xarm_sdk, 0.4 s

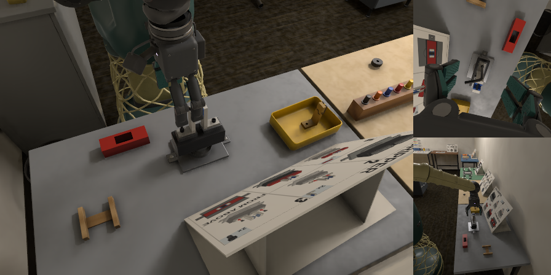R 691 -26 195, 1 0 -100, -99 -11 -1, 95. Camera 1069 -88 601, -55 17 -81, 30 96 0
arm.set_servo_cartesian([691.1, -26.0, 195.5, -179.7, -0.2, -83.4])
arm.set_gripper_position(725)

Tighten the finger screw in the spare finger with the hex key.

arm.set_servo_cartesian([691.5, -26.8, 195.3, -180.0, 0.2, -34.8])
